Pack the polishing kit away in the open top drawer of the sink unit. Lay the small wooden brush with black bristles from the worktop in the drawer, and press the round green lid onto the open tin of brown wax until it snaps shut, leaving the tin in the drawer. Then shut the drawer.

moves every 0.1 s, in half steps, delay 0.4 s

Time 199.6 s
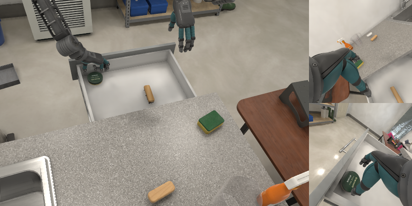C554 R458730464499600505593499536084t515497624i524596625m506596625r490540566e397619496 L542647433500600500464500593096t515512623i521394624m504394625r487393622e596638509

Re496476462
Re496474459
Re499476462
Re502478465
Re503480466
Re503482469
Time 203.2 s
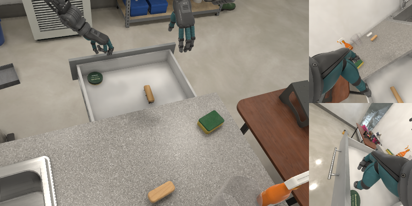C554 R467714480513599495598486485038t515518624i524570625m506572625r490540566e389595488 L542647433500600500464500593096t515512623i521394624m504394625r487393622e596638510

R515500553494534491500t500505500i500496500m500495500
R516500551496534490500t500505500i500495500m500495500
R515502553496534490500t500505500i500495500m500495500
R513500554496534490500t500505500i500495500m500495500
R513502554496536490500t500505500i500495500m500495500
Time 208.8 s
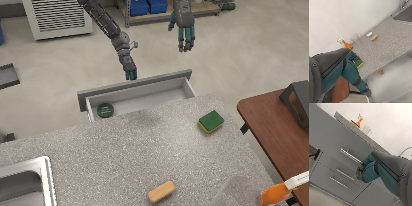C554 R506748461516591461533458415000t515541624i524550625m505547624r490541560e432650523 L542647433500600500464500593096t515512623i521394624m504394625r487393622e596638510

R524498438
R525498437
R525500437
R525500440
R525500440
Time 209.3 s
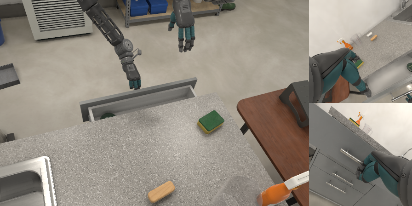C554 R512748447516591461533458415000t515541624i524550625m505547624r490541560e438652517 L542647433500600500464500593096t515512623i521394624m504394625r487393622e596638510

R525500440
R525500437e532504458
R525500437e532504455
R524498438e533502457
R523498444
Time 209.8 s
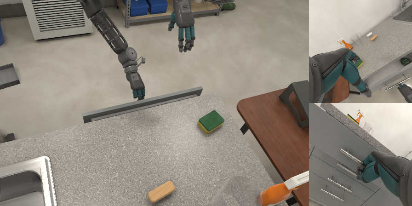C554 R517748433516591461533458416000t515541624i524550625m505548624r490541560e445654510 L542647433500600500464500593096t515512623i521394624m504394625r487393622e596638510

R522500448
R520500452
R519498456
R515498463
R513498468
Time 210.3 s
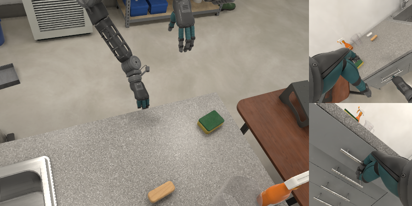C554 R523748419516591461533458416000t515541624i524550625m505548624r490541560e453655500 L542647433500600500464500593096t515512623i521394624m504394625r487393622e596638510

R512500475
R509500480
R504500487
hold
hold
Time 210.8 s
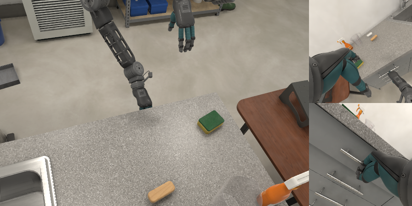C554 R526748411516591461533458415000t515541624i524550625m506548624r490541560e459654494 L542647433500600500464500593096t515512623i521394624m504394625r487393622e596638510

hold
Rm500499500
R496496507t500497501i501504502m501505502r500500501
R491492514t499475504i503526505m502528505r500500503
R486490522t500455501i503545501m501546503r500499505
R483488528t500454497i499540498m500542499
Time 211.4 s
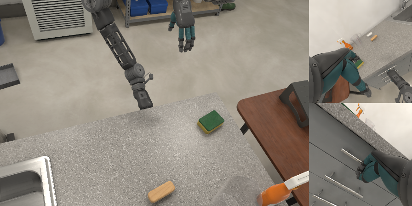C554 R526748410516591461533458416000t515541624i524550625m506549625r490541560e460654493 L542647433500600500464500593096t515512623i521394624m504394625r487393622e596638510

R481484529i497527496m499529497
R481484529i498517495m499522494r500500501
R480486531m499512496
R480486534m500503499e463498525
R481486532m500498501
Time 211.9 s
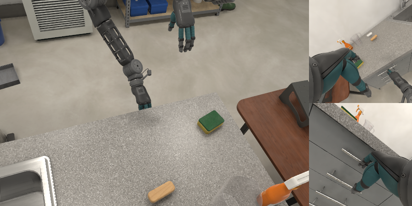C554 R523745416516591461533458415090t515492624i524596627m507598627r490540565e453655500 L542647433500600500464500593096t515512623i521394624m504394625r487393622e596638510

R478486532m500497501
R478486532
R480486534
R481486532
R481486532
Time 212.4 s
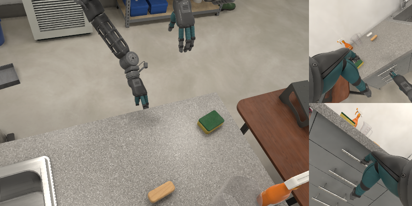C554 R518742424515591461533458415096t515488623i524601626m506607625r490540566e444654507 L542647433500600500464500593096t515512623i521394624m504394625r487393622e596638510

R483486534
R483486534
R483486534
R481486532
R480488531
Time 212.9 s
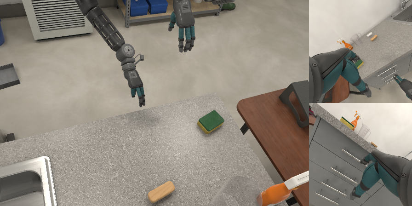C554 R513738432515591461533458415096t515488623i524601626m506607625r490540566e436652514 L542647433500600500464500593096t515512623i521394624m504394625r487393622e596638510

R481488529
R481486529
R480484531
R480486534
R481486532
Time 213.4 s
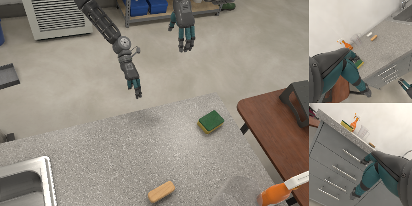C554 R507734441516591461533458415096t515488623i524601626m506607625r490540566e429649520 L542647433500600500464500593096t515512623i521394624m504394625r487393622e596638510

R481486529
R481484529
R485488525
R488492520
hold
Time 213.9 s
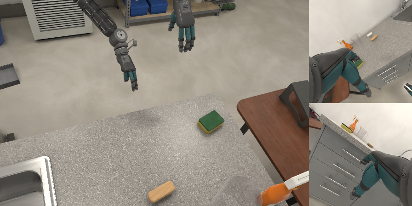C554 R503731449516591461533458415096t515488623i524601626m506606625r490540566e422645525 L542647433500600500464500593096t515512623i521394624m504394625r487393622e596638510

R497498503
hold
hold
hold
hold
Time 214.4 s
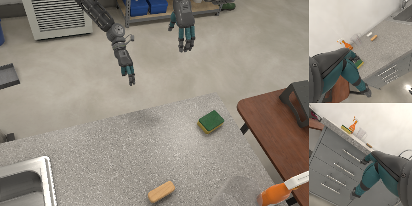C554 R500729453516591461533458415096t515488623i524601626m506606625r490540566e419642527 L542647433500600500464500593096t515512623i521394624m504394625r487393622e596638510

hold
hold
hold
hold
hold
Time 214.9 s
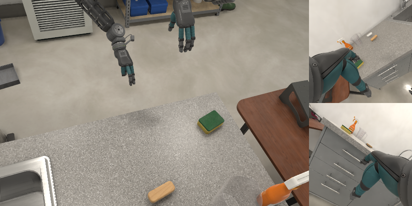C554 R500729453516591461533458416096t515488623i524602626m506606625r490540566e419642527 L542647433500600500464500593096t515512623i521394624m504394625r487393622e596638510

hold
hold
hold
hold
hold
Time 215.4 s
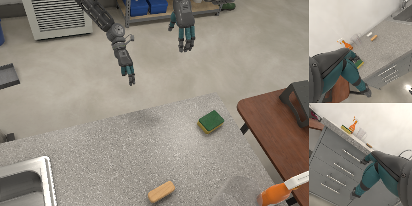C554 R500729453516591461533458416096t515488623i524602626m506606625r490540566e419642527 L542647433500600500464500593096t515512623i521394624m504394625r487393622e596638510

done
